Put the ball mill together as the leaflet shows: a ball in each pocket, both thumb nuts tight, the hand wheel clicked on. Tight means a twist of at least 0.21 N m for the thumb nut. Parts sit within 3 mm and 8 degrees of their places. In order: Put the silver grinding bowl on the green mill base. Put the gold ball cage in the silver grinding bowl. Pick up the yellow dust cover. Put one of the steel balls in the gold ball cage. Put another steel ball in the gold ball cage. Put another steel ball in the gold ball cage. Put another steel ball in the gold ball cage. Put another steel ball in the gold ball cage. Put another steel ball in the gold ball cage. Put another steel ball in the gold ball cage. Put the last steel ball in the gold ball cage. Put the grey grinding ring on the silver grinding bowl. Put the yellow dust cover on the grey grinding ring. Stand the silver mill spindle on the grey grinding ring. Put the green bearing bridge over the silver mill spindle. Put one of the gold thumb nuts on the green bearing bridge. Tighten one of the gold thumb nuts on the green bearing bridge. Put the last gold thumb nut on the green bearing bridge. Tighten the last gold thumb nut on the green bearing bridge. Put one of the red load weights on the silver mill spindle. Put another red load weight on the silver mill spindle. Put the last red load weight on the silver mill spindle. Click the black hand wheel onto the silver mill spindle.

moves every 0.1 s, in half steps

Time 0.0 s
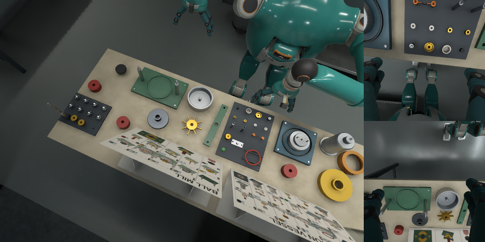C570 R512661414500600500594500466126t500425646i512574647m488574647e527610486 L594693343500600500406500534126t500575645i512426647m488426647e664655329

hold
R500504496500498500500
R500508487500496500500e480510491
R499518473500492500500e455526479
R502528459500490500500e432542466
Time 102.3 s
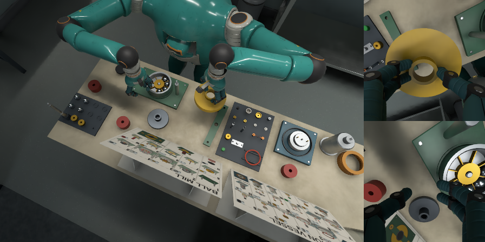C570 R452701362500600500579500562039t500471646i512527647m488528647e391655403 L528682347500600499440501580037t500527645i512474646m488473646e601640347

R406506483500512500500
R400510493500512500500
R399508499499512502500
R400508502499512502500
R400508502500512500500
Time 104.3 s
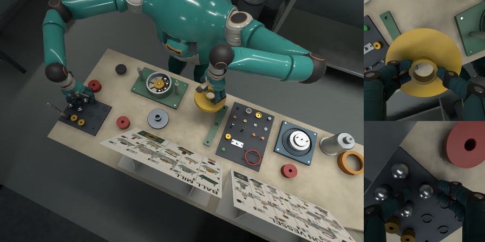C570 R384721361500600500593500537039t500471646i512527647m488528647e372662434 L528682347500600499440501580037t500527645i512474646m488473646e601639347

hold
Rt500505500i500495500m500495500
hold
Rt500505500i500495500m500495500
Rt500505500i500495500m500495500
Rt500505500i500495500m500495500
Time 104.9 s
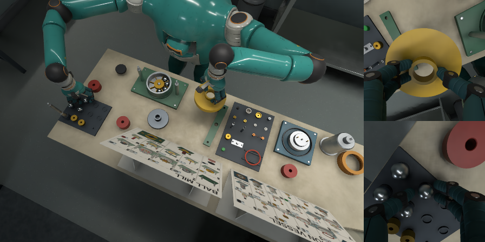C570 R384721361500600500593500537029t500476646i512523647m488523647e372662434 L528682347500600499440501580037t500527645i512474646m488473646e601639347

Rt500505500i500495500m500495500
Rt500505500i500495500m500495500
Rt500505500i500495500m500495500
Rt500500499i500499500m500495500
Rt500504498i500497499m500497499
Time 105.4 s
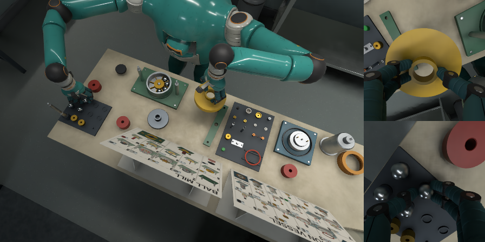C570 R384721360500600500593500537019t500482646i512518647m488517647e372662434 L528682347500600499440501580037t500527645i512474646m488473646e601639347

Rt500510496i500493497m500494497
Rt500515494i500490496m500491496
Rt500514495
R500496500
R501490503
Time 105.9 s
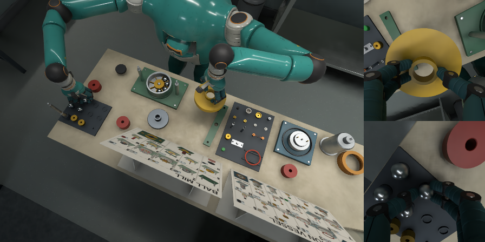C570 R384721361500600500593500537016t500483645i512517647m488516646e372662434 L528682347500600499440501580037t500527645i512474646m488473646e601639347

R501480503i500490496
R500468500
R503456499
R512446499
R529444500500498500500
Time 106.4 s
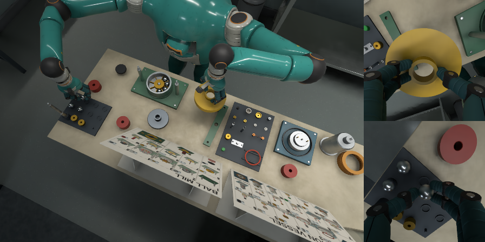C570 R385711361500600500593500537016t500483645i512517646m488516646e373658433 L528682347500600499440501580037t500527645i512474646m488473646e601639347

R555458499500494500500
R578474499500490500500e508486477
R591486498500488500500e511490472
R595492500500488500500
R593490499500488500500
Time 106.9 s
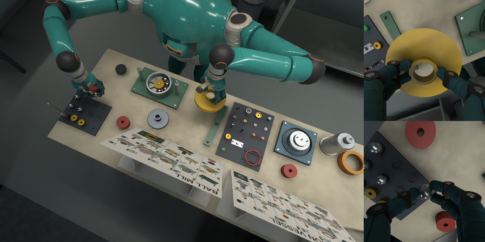C570 R402705360499600499590501544016t500483645i512517646m488516646e375655428 L528682347500600499440501580037t500527645i512474646m488473646e601640347

R590496500503490499500
R591492498501490498500
R593492499500488500500
R592492501500488500500
R594492502501488498500
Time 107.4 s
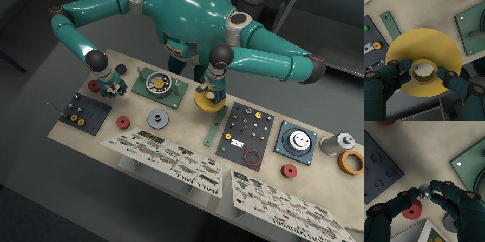C570 R430703360499600500584501554016t500483645i512517646m488516646e381656415 L528682347500600499440501580037t500527645i512474646m488473646e601640347

R593496499501488498500
R591496503500490500500
R589498517500490500500
R582496536501488498500e532490469
R569498556501490498500
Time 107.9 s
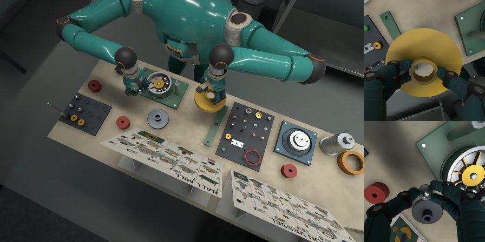C570 R452702362499600500579501561016t500483645i512517646m488516646e392655402 L528682347500600499440501580037t500527645i512474646m488473646e601640347

R557498568498492499500
R548504573500492500500
R543500569501492498500
R538504562501494498500
R532506555500494500500
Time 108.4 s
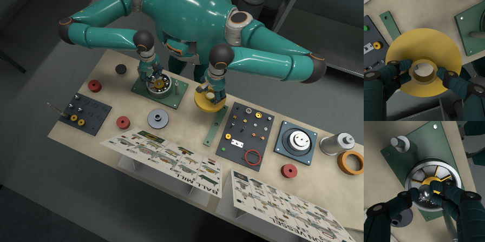C570 R467702382500600499573501568016t500483645i512517646m488516646e395653399 L528682347500600499440501580037t500527645i512474646m488473646e601639348

R525512545
R520518533503496499500
R509526518
R502528505
R500522500
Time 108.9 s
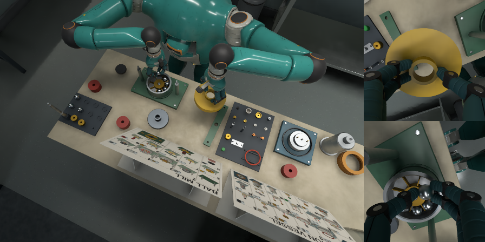C570 R471708389500600500572500570016t500483645i512517646m488516646e397656396 L528682347500600499440501580037t500527645i512474646m488473646e601639348

R500512500
hold
R500502500t500508497i500494498m500493498
Rt500502500i500498500m500498500
Rt500499500i500501500m500501500
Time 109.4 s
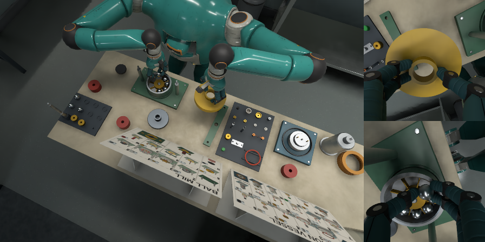C570 R471709389500600500572500570017t500483645i512517646m488516647e397657396 L528682347500600499440501580037t500527645i512474646m488473646e601639348

Rt500498500i500503500m500502500
Rt500497500i500504500m500504500
Rt500495500i500506500m500506500
Rt500495500i500507500m500506500
Rt500496500i500507501
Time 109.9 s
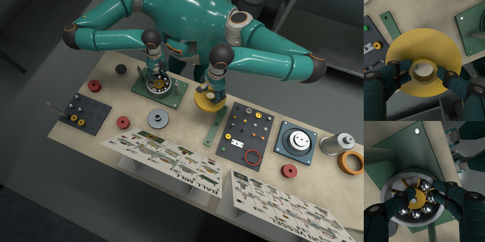C570 R471709389500600500572500570028t500477646i512522646m488522647e397657396 L528682347500600499440501580037t500527645i512474646m488473646e601639348

Ri500506501
hold
Ri500504500
Ri500503500
Ri500501500
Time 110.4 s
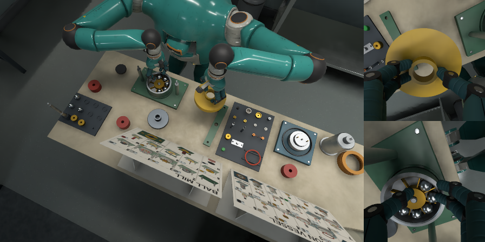C570 R471709389500600500572500570034t500475646i512527647m488524647e397657396 L528682347500600499440501580037t500527645i512474646m488473646e601639348

Ri500497500
hold
R500496500t500499500
R500488500
R498478495t500498500i500501500m500502500
R492466485498502499500i500501500
R481464469500504500500t500498500i500502500
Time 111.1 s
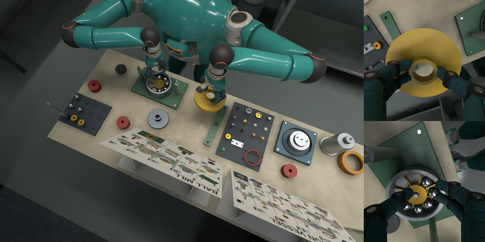C570 R471705388500600500572500569035t500473646i512526647m488526647e397655397 L528682347500600499440501580037t500527645i512474646m488473646e601639348

R468478445500506500500i500501500
R459490428500508500500i500501500m500501500
R452498418500508500500
R446500417499510502500t500499500i500501500m500501500
R437502422499512502500
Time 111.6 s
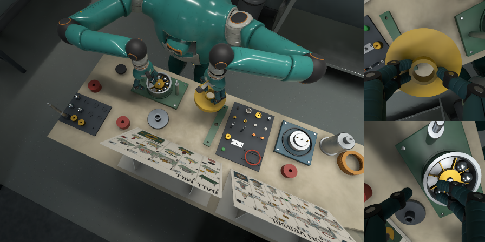C570 R459702369500600500577500564038t500472646i512527647m488527647e393655401 L528682347500600499440501580037t500527645i512474646m488473646e601639348

R427502435497516501500
R413504455497520501500e466498535
R405504471500524500500e462496544
R400506482500526500500
R401506485497526501500
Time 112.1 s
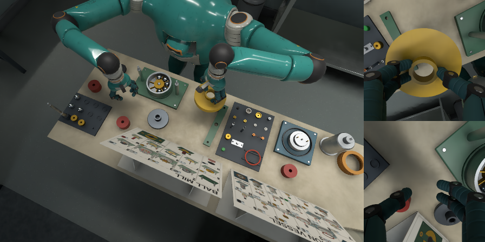C570 R436702357500600500588500548039t500471646i512528647m488527647e385655410 L528682347500600499440501580037t500527645i512474646m488473646e601639348

R398514486499526502500
R398508483499526502500
R399508484500526500500
R404508484500526500500
R403508486499526502500
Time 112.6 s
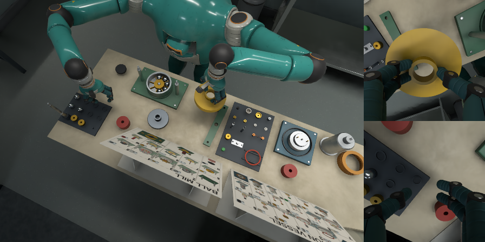C570 R411705354500600500596500528039t500471646i512528647m488527647e378656420 L528682347500600499440501580037t500527645i512474646m488473646e601639348

R402508488499526502500
R404506488499526502500
R413508488499522502500
R424516489499520502500
R441528490500516500500
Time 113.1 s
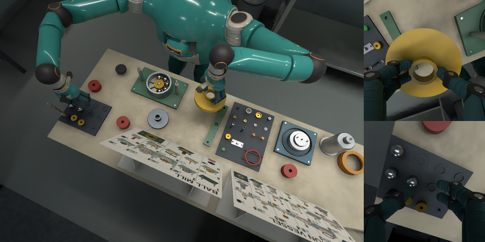C570 R384708350500600500600500503039t500471646i512528647m488527647e377658423 L528682347500600499440501580037t500527645i512474646m488473646e601639348

R465542495500510500500
R484548497
R494544499
R497534501
R500524500
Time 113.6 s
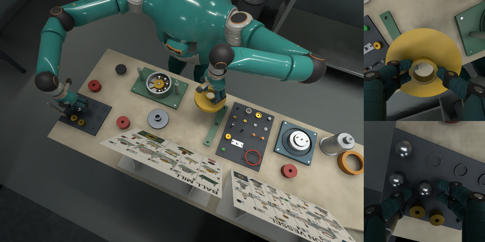C570 R379719349500600500600500499039t500471646i512528647m488527647e376662423 L528682347500600499440501580037t500527645i512474646m488473646e601639348

R500516500
R500508500
hold
Rt500502500i500498500m500497500
Rt500506500i500495500m500494500
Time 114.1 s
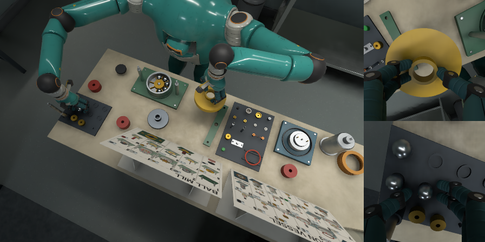C570 R379721349500600500600500499037t500472646i512527647m488526647e376663423 L528682347500600499440501580037t500527645i512474646m488473646e601639348

Ri500495500
Rt500506500i500495500m500494500
Rt500506500i500495500m500494500
Rt500506500i500495500m500494500
Rt500506500i500495500m500494500
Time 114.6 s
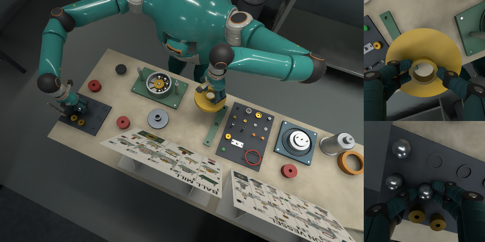C570 R379721349500600500600500499021t500481646i512520647m488518647e376663423 L528682347500600499440501580037t500527645i512474646m488473646e601639348

Rt500501500i500495500m500499500
Ri500495500m500499499
Rt500503499i500499500m500496499
Rt500509497i500497498m500493498
Rt500513495i500494497m500491497
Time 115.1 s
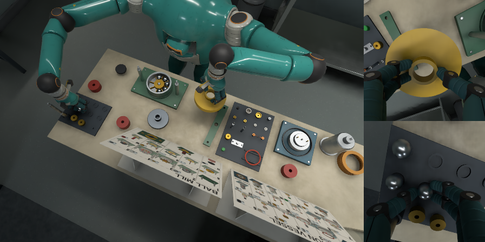C570 R379721349500600500600500499018t500482646i512517647m488517647e376663423 L528682347500600499440501580037t500527645i512474646m488473646e601639348

hold
Rt500511496i500493498m500490497
R502494501
R500484500
R500472500t500511496i500492497
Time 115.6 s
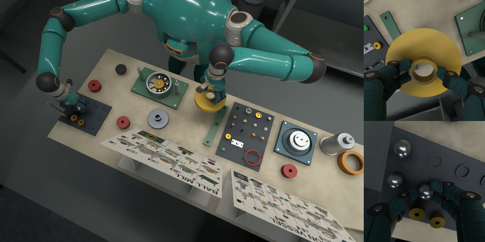C570 R379719349500600500600500499017t500483645i512517647m488517647e376663423 L528682347500600499440501580037t500527645i512474646m488473646e601639348

R500460500
R508450502500498500500t500512496m500489496
R518442504500496500500t500513495i500491497
R542452509500490500500t500514495m500488496
R569468512500482500500e501478503
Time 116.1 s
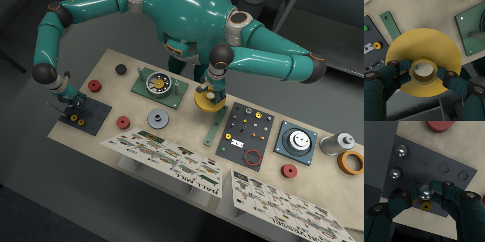C570 R386706350499600500600501504016t500483646i512516646m488517647e377658423 L528682347500600499440501580037t500527645i512474646m488473646e601639348

R586484514500478500500
R593490513500476500500
R593494514501476498500
R591492514501476498500
R589490513501476498500
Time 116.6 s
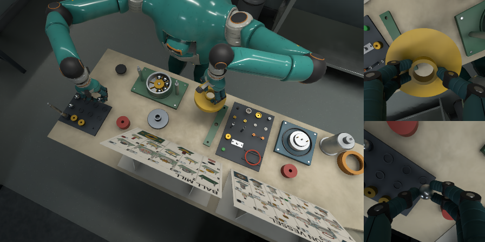C570 R410704354499600500596501527016t500483646i512516646m488517647e378656421 L528682347500600499440501580037t500527645i512474646m488473646e601639348

R591492514500476500500
R589494513500476500500
R591496514501476498500
R591496514501476498500
R591494514500476500500
